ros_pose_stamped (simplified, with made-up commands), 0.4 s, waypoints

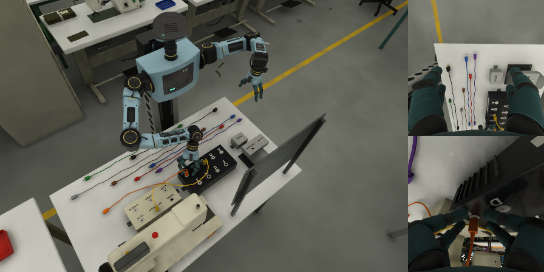R 491 -206 80, 33 -43 -84, 67 74 -11, 20, tips 19 -19 109, 19 18 108, -19 28 130, -19 -28 131. L 372 310 276, 0 0 -100, 100 0 0, 112, tips 19 66 131, 19 -66 131, -19 -66 131, -19 66 131. Base. Camera 969 -558 1306, -41 38 -83, 61 79 6
right_pose: {position: {x: 0.4907, y: -0.2064, z: 0.0802}, orientation: {x: 0.331, y: 0.901, z: -0.149, w: 0.239}}
right_gripper: {position: 0.0200}
right_thumb: {thumb_x: 0.0186, thumb_y: -0.0187, thumb_z: 0.1088}
right_index: {index_x: 0.0186, index_y: 0.0175, index_z: 0.1077}
right_middle: {middle_x: -0.0186, middle_y: 0.0281, middle_z: 0.1302}
right_ring: {ring_x: -0.0186, ring_y: -0.0281, ring_z: 0.1312}
left_pose: {position: {x: 0.3724, y: 0.3099, z: 0.2757}, orientation: {x: -0.707, y: -0.707, z: 0.002, w: 0.001}}
left_gripper: {position: 0.1117}
left_thumb: {thumb_x: 0.0186, thumb_y: 0.0661, thumb_z: 0.1310}
left_index: {index_x: 0.0186, index_y: -0.0661, index_z: 0.1310}
left_middle: {middle_x: -0.0186, middle_y: -0.0661, middle_z: 0.1310}
left_ring: {ring_x: -0.0186, ring_y: 0.0661, ring_z: 0.1310}
base: {forward: 0.0000, left: 0.0000, turn_left: 0.000}

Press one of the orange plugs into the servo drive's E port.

right_pose: {position: {x: 0.4902, y: -0.2074, z: 0.0874}, orientation: {x: 0.329, y: 0.902, z: -0.135, w: 0.244}}
right_gripper: {position: 0.0207}
right_thumb: {thumb_x: 0.0186, thumb_y: -0.0188, thumb_z: 0.1088}
right_index: {index_x: 0.0186, index_y: 0.0175, index_z: 0.1085}
right_middle: {middle_x: -0.0186, middle_y: 0.0278, middle_z: 0.1303}
right_ring: {ring_x: -0.0186, ring_y: -0.0286, ring_z: 0.1309}
left_pose: {position: {x: 0.3718, y: 0.3095, z: 0.2758}, orientation: {x: -0.707, y: -0.707, z: 0.002, w: 0.001}}
base: {forward: 0.0002, left: 0.0000, turn_left: 0.000}
